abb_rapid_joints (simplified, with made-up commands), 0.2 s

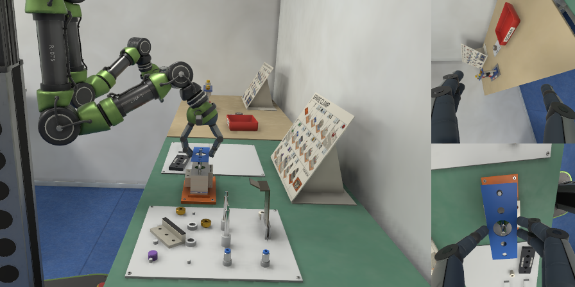R joints -5 -7 124 -12 -80 -162, 459 -212 925, -1 0 -100, -97 26 1, 46, tips 0 -33 145, 12 30 146, -12 30 146. L joints 35 -4 130 0 -106 0, 468 490 1026, 71 50 -50, -41 -28 -87, 126, tips 0 75 145, 12 -74 147, -12 -74 147. Torso joints 662. Base. Camera 188 -1301 1282, 27 92 -28, 96 -27 4
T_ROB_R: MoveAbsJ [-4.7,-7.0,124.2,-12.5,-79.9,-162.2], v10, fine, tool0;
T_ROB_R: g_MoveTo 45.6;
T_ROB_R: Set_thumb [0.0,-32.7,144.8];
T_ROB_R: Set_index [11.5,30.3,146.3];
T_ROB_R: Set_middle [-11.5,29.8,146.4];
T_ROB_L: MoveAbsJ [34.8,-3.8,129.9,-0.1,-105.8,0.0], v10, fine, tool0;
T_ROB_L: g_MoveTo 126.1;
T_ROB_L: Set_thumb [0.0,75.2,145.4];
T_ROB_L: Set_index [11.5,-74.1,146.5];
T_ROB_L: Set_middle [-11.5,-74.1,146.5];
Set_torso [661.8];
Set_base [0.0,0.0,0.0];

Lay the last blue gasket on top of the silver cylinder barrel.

T_ROB_R: MoveAbsJ [-4.8,-7.4,123.8,-12.7,-79.0,-161.9], v30, fine, tool0;
T_ROB_R: g_MoveTo 30.9;
T_ROB_R: Set_thumb [0.0,-24.3,143.4];
T_ROB_R: Set_index [11.5,23.4,145.2];
T_ROB_R: Set_middle [-11.5,22.8,145.2];
